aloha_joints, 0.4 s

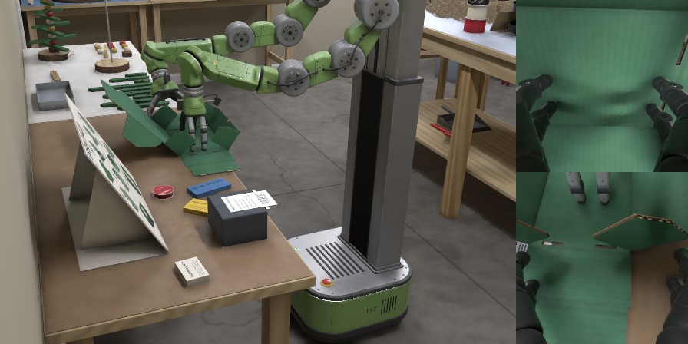R joints 12 35 38 15 82 -123 30, 621 -155 864, -6 65 -76, 100 6 -3, 126, tips 18 -86 139, 18 86 139, -18 86 139, -18 -86 139. L joints -18 28 29 49 48 -132 -26, 605 23 857, 4 -1 -100, 5 100 0, 113, tips 19 65 146, 18 -64 146, -18 -64 147, -18 64 146. Torso joints 675. Base. Camera 1093 1733 1574, -35 -84 -42, -92 38 1
[-0.320, 0.497, 0.507, 0.861, 0.839, -2.304, -0.456, 0.89, 0.019, 0.065, 0.146, 0.018, -0.064, 0.146, -0.018, -0.064, 0.147, -0.018, 0.064, 0.146, 0.213, 0.603, 0.656, 0.261, 1.427, -2.142, 0.519, 1.00, 0.018, -0.086, 0.139, 0.018, 0.086, 0.139, -0.018, 0.086, 0.139, -0.018, -0.086, 0.139, 0.675, 0.000, 0.000, 0.000]

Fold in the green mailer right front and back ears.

[-0.313, 0.477, 0.470, 0.885, 0.810, -2.231, -0.504, 0.77, 0.017, 0.043, 0.149, 0.018, -0.043, 0.149, -0.018, -0.064, 0.147, -0.018, 0.064, 0.147, 0.182, 0.570, 0.685, 0.260, 1.440, -2.150, 0.511, 1.00, 0.018, -0.092, 0.135, 0.018, 0.092, 0.135, -0.018, 0.092, 0.135, -0.018, -0.092, 0.135, 0.674, 0.000, 0.000, 0.000]
